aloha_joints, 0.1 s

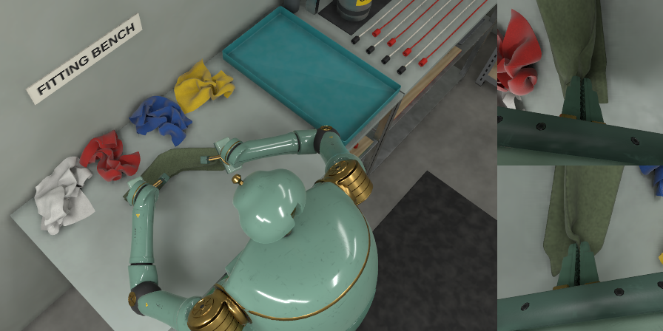R joints 53 37 -58 111 60 -111 21, 557 -177 787, 48 -15 -86, 82 -26 50, 3. L joints 56 16 -47 86 56 -96 -35, 649 111 790, 48 -15 -86, -82 27 -50, 3. Torso joints 243. Base. Camera -127 427 2330, 34 -36 -87, -73 -69 1
[0.980, 0.275, -0.824, 1.507, 0.970, -1.670, -0.602, 0.03, 0.918, 0.642, -1.019, 1.945, 1.054, -1.943, 0.374, 0.03, 0.243, 0.000, 0.000, 0.000]

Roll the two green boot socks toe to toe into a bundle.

[0.982, 0.270, -0.826, 1.502, 0.966, -1.667, -0.603, 0.02, 0.918, 0.643, -1.019, 1.941, 1.049, -1.935, 0.369, 0.00, 0.243, 0.000, 0.000, 0.000]
